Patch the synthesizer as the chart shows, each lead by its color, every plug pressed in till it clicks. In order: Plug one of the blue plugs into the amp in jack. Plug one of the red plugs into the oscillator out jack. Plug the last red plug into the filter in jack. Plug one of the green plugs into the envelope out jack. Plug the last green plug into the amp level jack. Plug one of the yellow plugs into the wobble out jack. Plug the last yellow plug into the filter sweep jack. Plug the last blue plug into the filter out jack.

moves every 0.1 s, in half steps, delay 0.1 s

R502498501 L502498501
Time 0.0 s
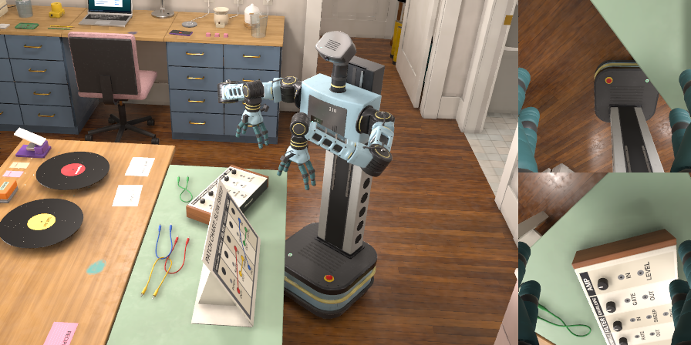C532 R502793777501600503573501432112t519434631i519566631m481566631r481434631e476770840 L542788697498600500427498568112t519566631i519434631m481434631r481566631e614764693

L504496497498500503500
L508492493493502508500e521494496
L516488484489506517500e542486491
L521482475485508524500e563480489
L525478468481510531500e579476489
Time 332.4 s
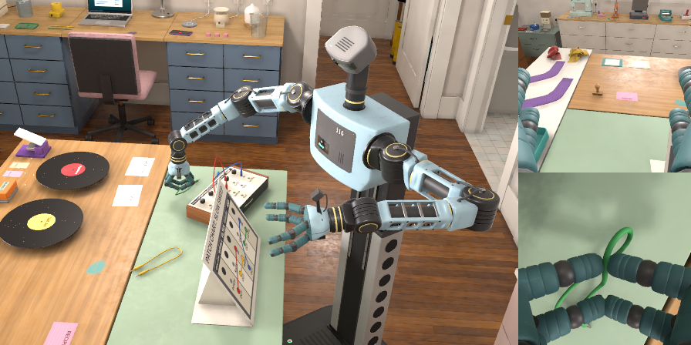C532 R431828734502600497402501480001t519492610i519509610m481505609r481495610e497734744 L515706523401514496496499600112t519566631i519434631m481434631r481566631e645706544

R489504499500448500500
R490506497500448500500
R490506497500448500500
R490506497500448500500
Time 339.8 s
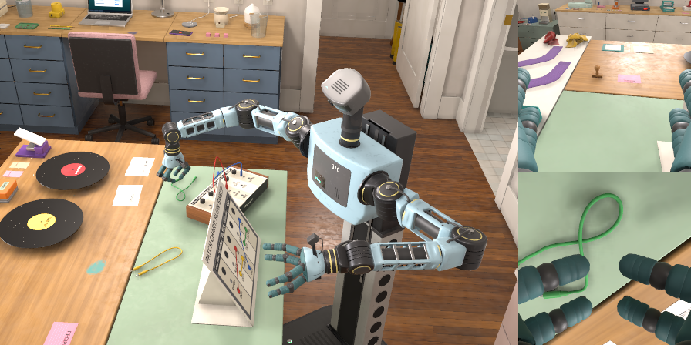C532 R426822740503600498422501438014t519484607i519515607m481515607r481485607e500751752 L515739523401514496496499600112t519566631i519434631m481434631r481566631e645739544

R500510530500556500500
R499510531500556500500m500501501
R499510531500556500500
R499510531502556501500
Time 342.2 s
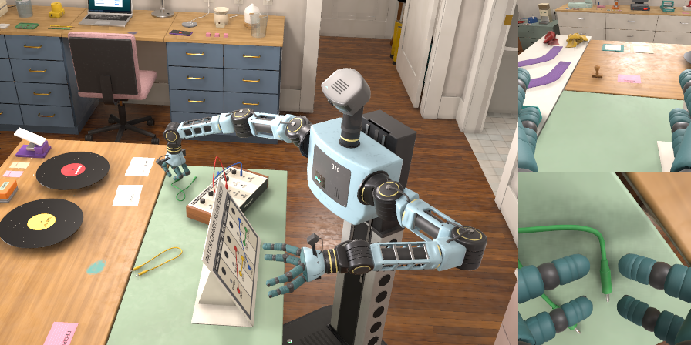C532 R424834762499600496429501570018t519483609i519517609m481517609r481483609e496758747 L515739523401514496496499600112t519566631i519434631m481434631r481566631e645739544

R503500499502498501500
R503504499502496501500
R503510499503492499500
R503514499503490499500
R503516499504490497500
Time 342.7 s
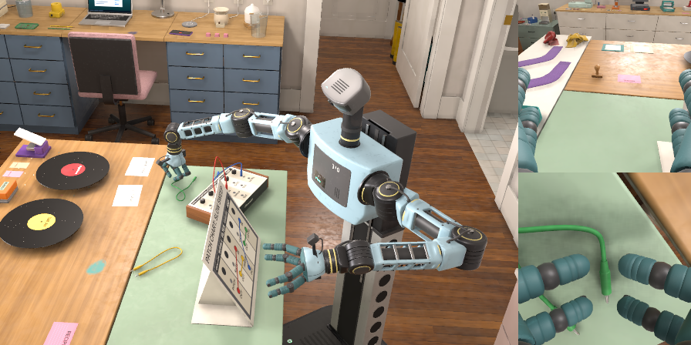C532 R424835762499600497427501568018t519483609i519517609m481517609r481483609e496758746 L515739523401514496496499600112t519566631i519434631m481434631r481566631e645739544

R503518499504490497500
R503518499
R503518499
R503516499
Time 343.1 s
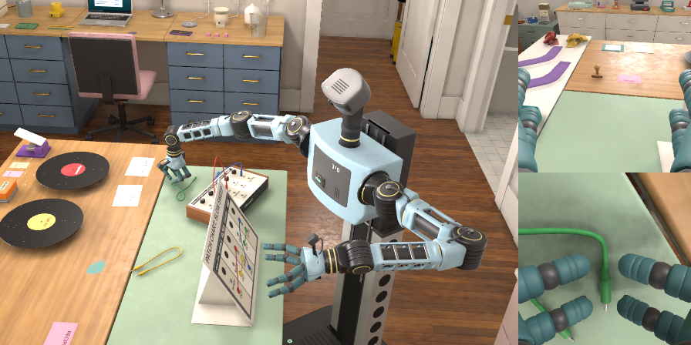C532 R424838762500600499424501565018t519483609i519517609m481517609r481483609e495760744 L515739523401514496496499600112t519566631i519434631m481434631r481566631e645739544

R503514499
hold
hold
hold
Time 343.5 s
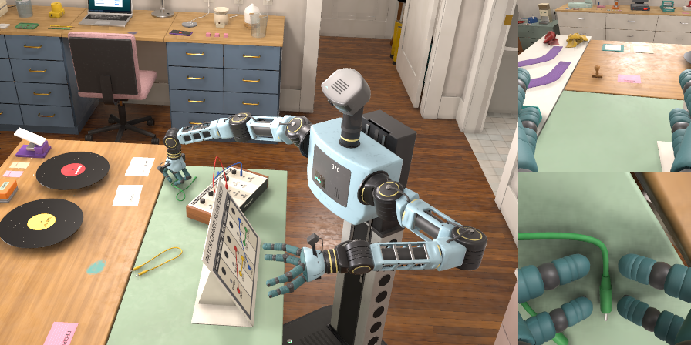C532 R425840762500600499424501565017t519483609i519517609m481517609r481483609e494761743 L515739523401514496496499600112t519566631i519434631m481434631r481566631e645738544

R502500501
hold
Rt500499501
Rt500504501i500496501m500495500r500505501
hold
Rt500505500i500495500m500495500r500505500
Rt500505500i500495500m500495500r500505500
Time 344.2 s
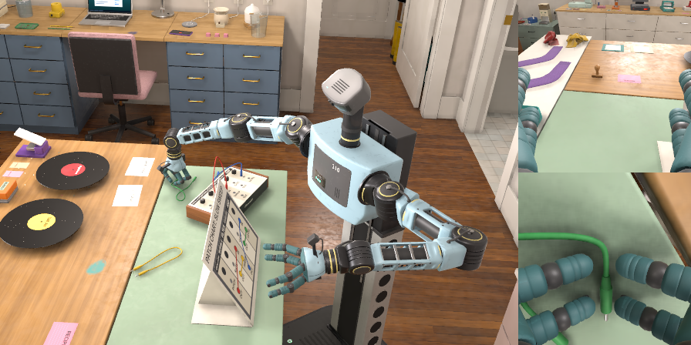C532 R425840762500600499424501565011t519486609i519514609m481513609r481487610e494761743 L515739523401514496496499600112t519566631i519434631m481434631r481566631e645739544

Rt500505500i500495500m500495500r500505500
Rt500505501i500495501m500495500r500505500
Rt500505500i500495500m500500499r500500499
Rt500505500i500495500
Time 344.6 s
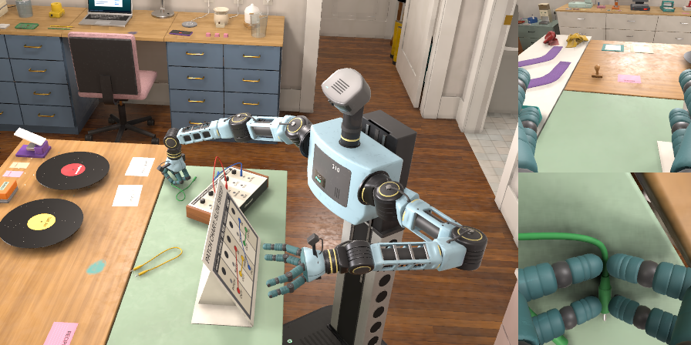C532 R425840762500600499424500565000t519493610i519508610m481510610r481490610e494761743 L515739523401514496496499600112t519566631i519434631m481434631r481566631e645739544

Rt500505500i500494500
Rt500501499i500499499m500499499r500501499
Rt500504496i500494495m500494497r500506497
Rm500494497r500507497
